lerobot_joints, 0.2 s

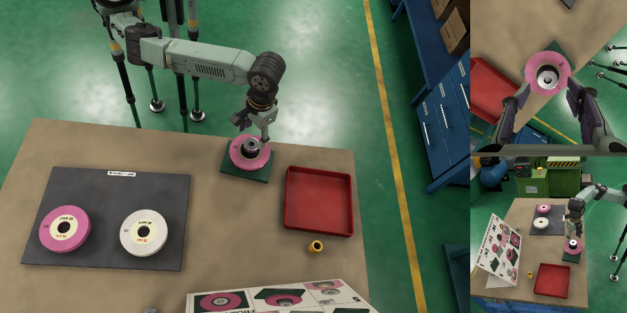R joints -32 118 -99 45 -63 104 120, 578 533 168, 0 0 -100, -66 -75 0, 66. Torso joints 578. Camera 1104 543 951, -49 -5 -87, -22 97 7
{"j1.pos": -32.5, "j2.pos": 118.5, "j3.pos": -99.5, "j4.pos": 44.6, "j5.pos": -63.0, "j6.pos": 103.8, "j7.pos": 119.5, "grip.pos": 55, "t1.pos": 577.6}

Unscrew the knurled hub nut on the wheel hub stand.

{"j1.pos": -32.7, "j2.pos": 118.6, "j3.pos": -100.4, "j4.pos": 44.4, "j5.pos": -62.3, "j6.pos": 103.3, "j7.pos": 129.2, "grip.pos": 55, "t1.pos": 577.6}
